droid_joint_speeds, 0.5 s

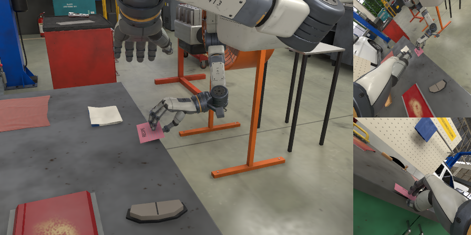R joints -13 21 -65 86 -88 -72 115, 294 -70 897, 63 -9 -77, 76 -11 64, 13, tips 15 32 124, 21 59 125, 4 61 125, -13 58 122, -28 61 109. L joints 53 57 -33 79 104 -107 -81, 411 289 1174, 0 0 -100, 19 98 0, 30, tips 56 -104 74, 27 -143 97, 5 -154 102, -17 -144 98, -40 -123 85. Torso joints 772. Camera 554 817 1359, -31 -85 -42, -94 34 0

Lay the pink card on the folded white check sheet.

[0.01, 0.06, -0.02, 0.18, 0.07, -0.02, -0.13, 1.00, 0.000, 0.001, 0.000, 0.000, -0.011, -0.001, 0.000, -0.016, 0.000, 0.000, -0.013, -0.002, 0.000, -0.012, 0.000, 0.00, 0.00, 0.00, 0.00, 0.00, 0.00, 0.00, 0.69, 0.000, 0.000, 0.000, 0.000, 0.000, 0.000, 0.000, 0.000, 0.000, 0.000, 0.000, 0.000, 0.000, 0.000, 0.000, 0.001]
